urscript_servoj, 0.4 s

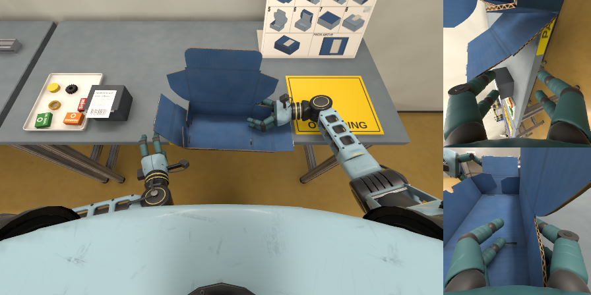R joints 20 26 -24 65 108 -74 -10, 489 -109 850, 8 95 -30, 100 -8 3, 41, tips 19 -28 131, 19 29 131, -19 28 132, -19 -28 131. L joints -1 51 -69 131 -50 -90 94, 353 215 877, 86 31 -41, -42 -6 -91, 65, tips 19 40 131, 19 -41 131, -19 -39 131, -19 40 131. Torso joints 742. Base. Head 0 66. Camera 108 1 1419, 41 0 -91, 0 -100 0
servoj([0.3537, 0.4604, -0.4176, 1.1416, 1.8792, -1.2855, -0.1737]) # right
rq_move(162) # right
set_thumb([0.019, -0.028, 0.131]) # right
set_index([0.019, 0.029, 0.131]) # right
set_middle([-0.019, 0.028, 0.132]) # right
set_ring([-0.019, -0.028, 0.131]) # right
servoj([-0.0171, 0.8840, -1.2015, 2.2869, -0.8687, -1.5773, 1.6331]) # left
rq_move(107) # left
set_thumb([0.019, 0.040, 0.131]) # left
set_index([0.019, -0.041, 0.131]) # left
set_middle([-0.019, -0.039, 0.131]) # left
set_ring([-0.019, 0.040, 0.131]) # left
set_torso([0.742])
set_base([0.000, 0.000, 0.0000])
set_head([0.0000, 1.1512])

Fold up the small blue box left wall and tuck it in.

servoj([0.3484, 0.4545, -0.4198, 1.1303, 1.8679, -1.2739, -0.2000]) # right
rq_move(198) # right
set_index([0.019, 0.021, 0.130]) # right
set_middle([-0.019, 0.026, 0.131]) # right
set_ring([-0.019, -0.030, 0.132]) # right
servoj([0.0258, 0.8009, -1.1652, 2.4338, -0.6490, -1.5898, 1.5267]) # left
rq_move(99) # left
set_index([0.019, -0.044, 0.131]) # left
set_middle([-0.019, -0.040, 0.131]) # left
